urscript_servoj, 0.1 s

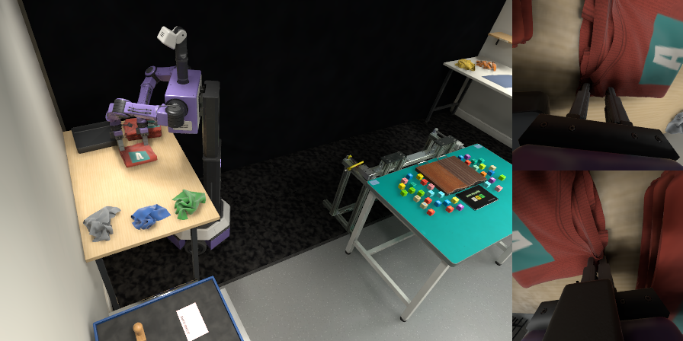R joints 72 37 71 118 -93 -74 86, 328 -55 820, -5 15 -99, 36 -92 -16, 8. L joints 93 -10 44 65 92 86 -115, 464 19 828, -16 33 -93, -42 83 37, 30. Torso joints 810. Base. Camera -214 1806 2219, -9 -75 -65, -100 4 8
servoj([1.2578, 0.6512, 1.2391, 2.0648, -1.6312, -1.2981, 1.4993]) # right
rq_move(233) # right
servoj([1.6218, -0.1669, 0.7716, 1.1270, 1.6027, 1.5038, -2.0122]) # left
rq_move(173) # left
set_torso([0.810])
set_base([0.000, 0.000, 0.0000])

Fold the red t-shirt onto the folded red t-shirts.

servoj([1.2544, 0.6460, 1.2368, 2.0541, -1.6286, -1.2981, 1.4971]) # right
rq_move(242) # right
servoj([1.5961, -0.1757, 0.7644, 1.0958, 1.5992, 1.4981, -2.0201]) # left
set_base([0.000, 0.000, 0.0001])
